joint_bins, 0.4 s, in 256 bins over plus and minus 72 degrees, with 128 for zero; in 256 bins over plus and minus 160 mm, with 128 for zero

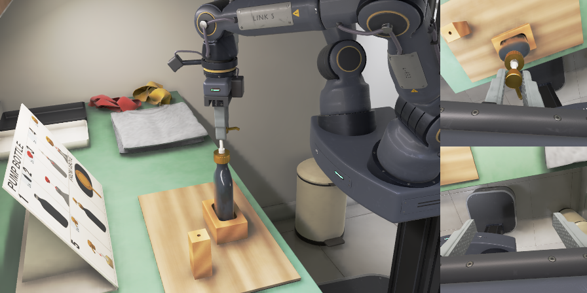R joints 5 1 16 98 -20 85 14, 373 -245 346, 0 0 -100, 0 -100 0, 110. L joints 9 36 45 88 -42 81 -157, 475 107 252, 0 0 -100, -38 -93 0, 22. Torso joints 529. Base. Camera 661 960 633, -19 -88 -43, -97 22 -4

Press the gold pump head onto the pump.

128 128 128 128 128 128 128 255 128 130 127 129 127 126 129 26 128 128 128 128
